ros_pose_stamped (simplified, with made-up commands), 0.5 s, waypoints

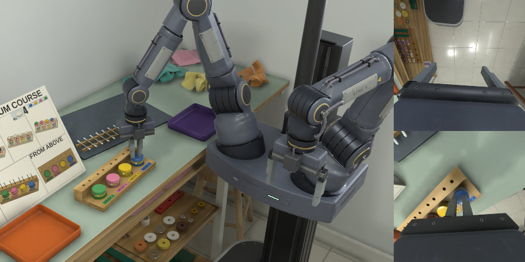R 312 -379 60, 1 0 -100, -87 49 -1, 12. L 396 205 264, 0 0 -100, 0 100 0, 110. Base. Camera 1292 570 977, -69 -50 -52, -61 79 5
right_pose: {position: {x: 0.3118, y: -0.3786, z: 0.0604}, orientation: {x: -0.505, y: 0.863, z: -0.003, w: 0.002}}
right_gripper: {position: 0.0122}
left_pose: {position: {x: 0.3957, y: 0.2048, z: 0.2637}, orientation: {x: 0.000, y: -1.000, z: 0.000, w: 0.001}}
left_gripper: {position: 0.1100}
base: {forward: 0.0000, left: 0.0000, turn_left: 0.000}

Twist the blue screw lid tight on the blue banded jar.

right_pose: {position: {x: 0.3107, y: -0.3780, z: 0.0539}, orientation: {x: -0.024, y: 1.000, z: -0.002, w: 0.004}}
left_pose: {position: {x: 0.3957, y: 0.2043, z: 0.2638}, orientation: {x: 0.000, y: -1.000, z: 0.000, w: 0.001}}
